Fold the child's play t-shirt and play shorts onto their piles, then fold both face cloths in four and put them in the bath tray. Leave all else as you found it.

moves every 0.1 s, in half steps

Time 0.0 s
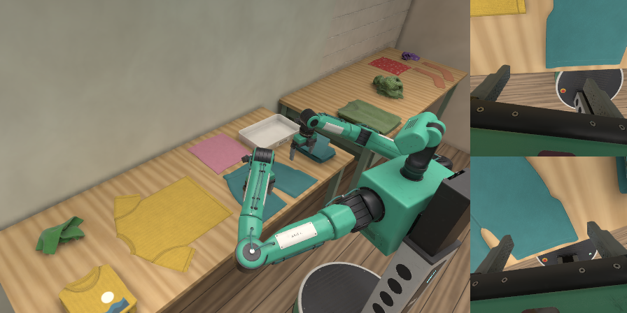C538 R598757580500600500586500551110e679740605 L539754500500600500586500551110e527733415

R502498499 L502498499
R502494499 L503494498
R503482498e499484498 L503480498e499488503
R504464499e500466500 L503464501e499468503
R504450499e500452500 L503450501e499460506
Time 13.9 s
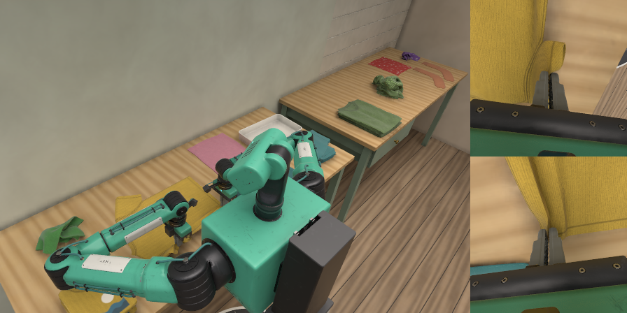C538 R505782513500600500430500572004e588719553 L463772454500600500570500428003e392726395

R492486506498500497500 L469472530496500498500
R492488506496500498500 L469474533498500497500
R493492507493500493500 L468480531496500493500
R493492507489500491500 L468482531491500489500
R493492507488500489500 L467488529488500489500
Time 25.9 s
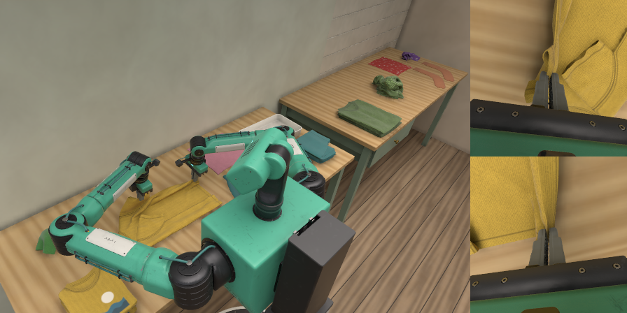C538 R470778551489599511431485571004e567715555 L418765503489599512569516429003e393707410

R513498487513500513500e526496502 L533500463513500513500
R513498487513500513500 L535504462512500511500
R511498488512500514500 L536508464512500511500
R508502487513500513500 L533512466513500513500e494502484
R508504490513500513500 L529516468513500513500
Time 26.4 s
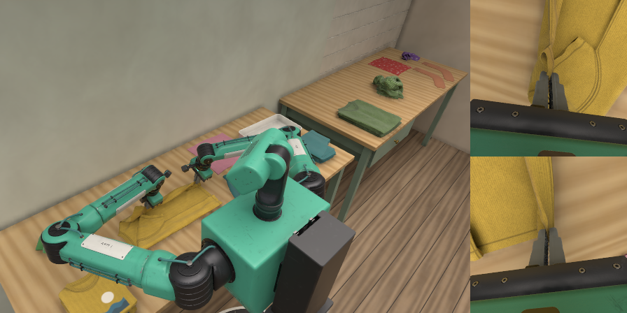C538 R472779548478595523434468568004e574715555 L427767494478595523566532432003e391707403

R508506490514500514500 L527522468513500513500
R511506491514500514500 L527528468514500514500
R509508492514500514500 L524532475514500514500
R507512493514500514500 L517536479514500514500
R506516494517500515500 L512540485516500516500
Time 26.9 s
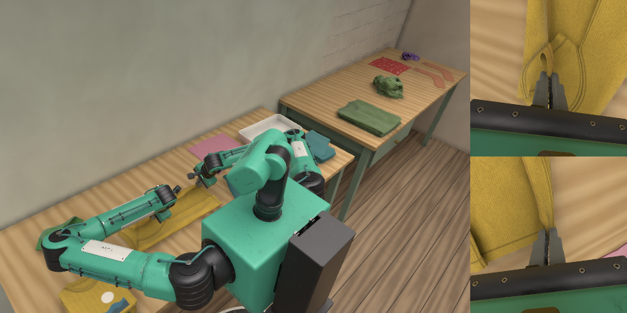C538 R474781546467589533438453564004e580718554 L432774488467588534562547437003e390713400

R503516493517500515500 L510544486516500516500
R501510494513500513500 L508536490513500513500
R502504496 L504518495
L502504499
hold
hold
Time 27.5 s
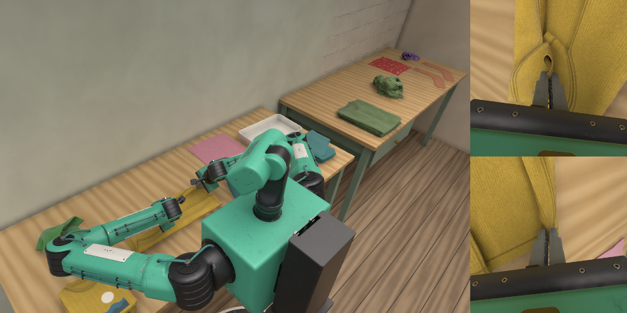C538 R475784546460582541443443559004e583722554 L434782487460582541557557441003e391719400

hold
hold
L504496495
L508496490
L511496488
R502496496 L511496488
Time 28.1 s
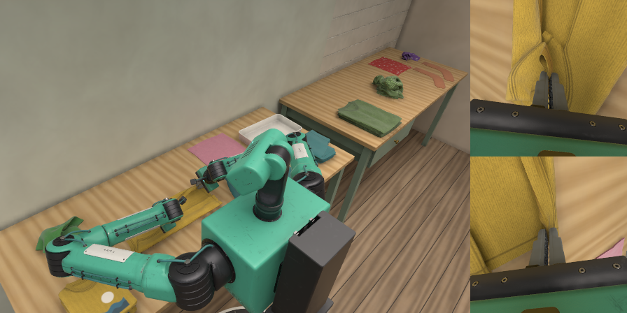C538 R475784546460582541443443559004e583721554 L435781485460582541557557441003e391719400

hold
L502498496
hold
hold
R506498494501500502524 L504498492500500500525
R509496492 L508498487
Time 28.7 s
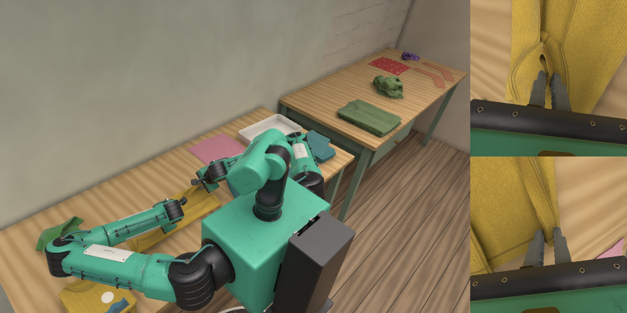C538 R475783545460582541443443559025e583721553 L436781484460582541558557441020e391719399

R512494489e503492501 L510496486
R511494488 L508496487
R509494489 L508496487
R509496489 L508498487
L506498491
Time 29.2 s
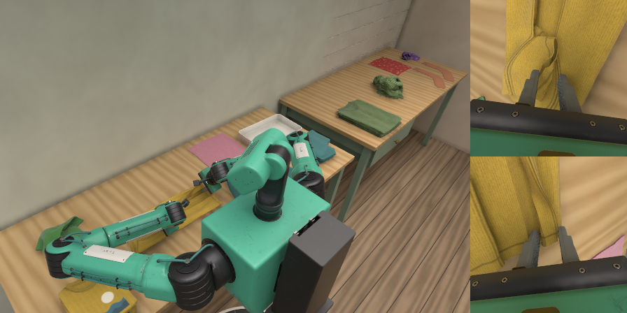C538 R478782543460582541443443559028e585720554 L438781481460582541557557441028e391719399

R502496496
hold
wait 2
L501498497
R501498497499500498500 L501498497499500498500
R501500497491500489500 L495498496490500492500
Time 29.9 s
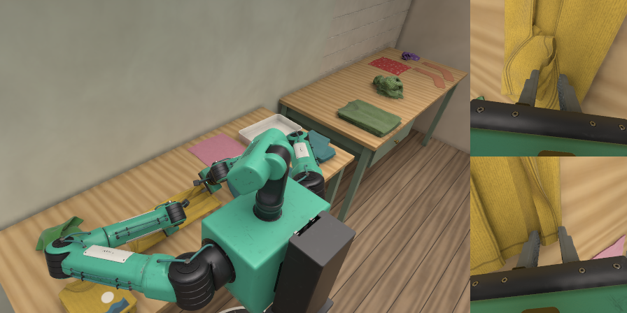C538 R478782542460582541443443559028e585720554 L438781481461582541558557441028e391719399

R501500497479500480500 L489500495481500482500e494480492
R501498497475500476500 L488500493476500475500e492476488
R501498494475500476500 L490502492476500475500
R504498492476500475500 L493500493476500475500
R506498491476500475500 L496500493475500476500
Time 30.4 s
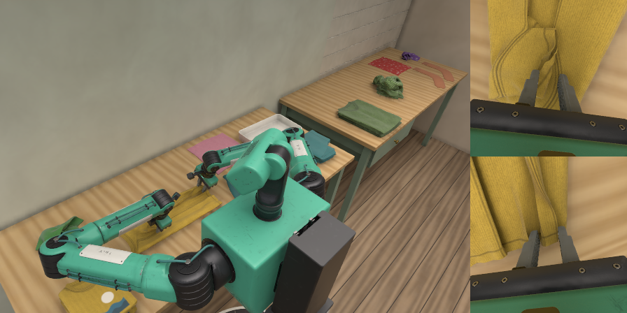C538 R478782542480596520433472569028e579716555 L436781480480596521567529432028e389715396

R509500489476500475500 L499500491475500476500
R511502488476500478500 L504502485477500477500
R513502484477500479500 L512502478478500478500
R517502482479500480500 L521502470479500480500
R517502482488500486500 L525500469487500487500
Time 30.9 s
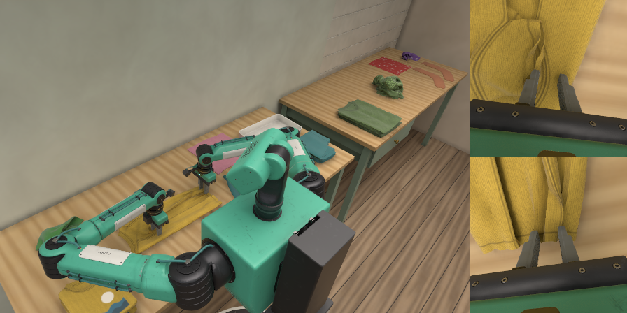C538 R482783538499600500430499572028e573716555 L438782475499600501570501429028e390715396

R516500484 L525498469
R516498484500500500500 L524496472
R514492486 L522494476e498492497
R513476484 L514480481e497488495
R513454484 L505460482e493478490
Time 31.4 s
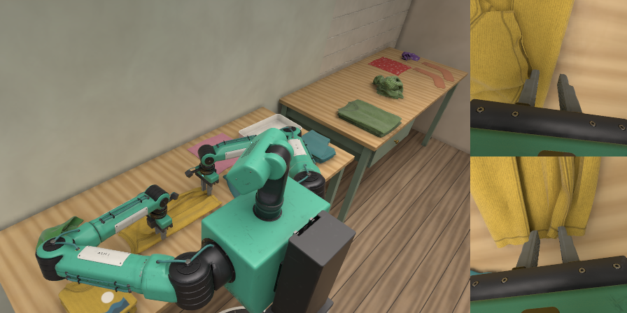C538 R485780534500600500430500572028e575715555 L443779469500600500570500429028e389714394

R514426486e511466505 L496434479
R514410486e508460504 L490420478
R509434492e502468503 L492442484
R504476495
hold
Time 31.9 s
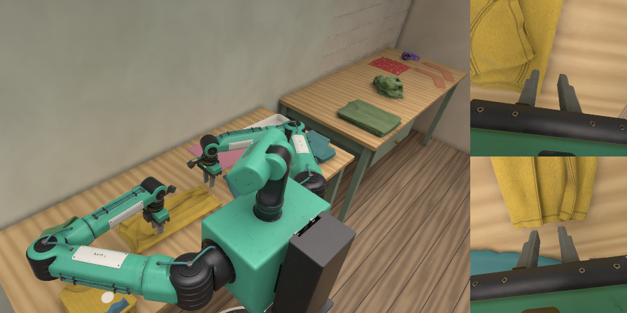C538 R487767532500600500430500572028e577708556 L442767465500600500570500429028e387707390

hold
R511494491501514502518 L494490531499516498518
R522490483502530503500 L487482564498530497500
R527490480502536506500 L489482582498536494500
R526494481502536506500 L495488580498536494500
